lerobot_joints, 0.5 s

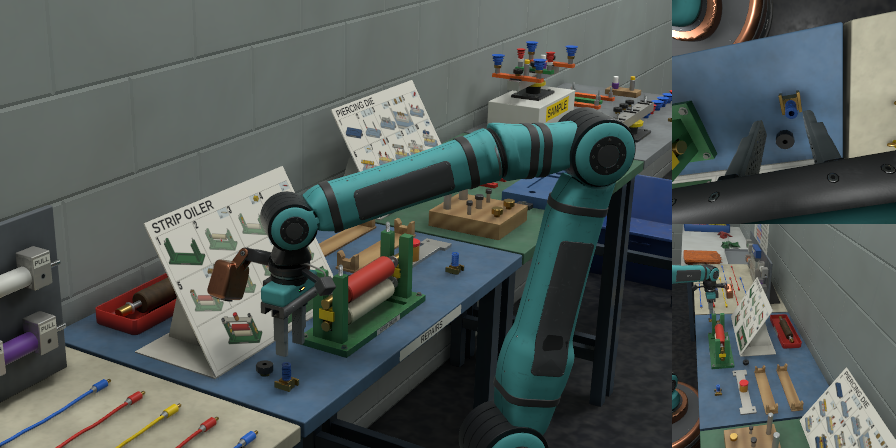R joints -32 -17 122 -1 76 44, 410 216 904, 0 -1 -100, 20 98 -1, 43. Base. Camera -169 1783 1724, 28 -90 -34, -95 -30 0
{"j1.pos": -32.1, "j2.pos": -17.3, "j3.pos": 121.7, "j4.pos": -0.6, "j5.pos": 75.6, "j6.pos": 44.1, "grip.pos": 39, "forward.pos": 0.0, "left.pos": 0.0, "turn_left.pos": 0.0}

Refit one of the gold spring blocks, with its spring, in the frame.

{"j1.pos": -32.6, "j2.pos": -16.3, "j3.pos": 121.7, "j4.pos": -0.2, "j5.pos": 74.3, "j6.pos": 47.3, "grip.pos": 39, "forward.pos": 0.0, "left.pos": 0.0, "turn_left.pos": 0.0}
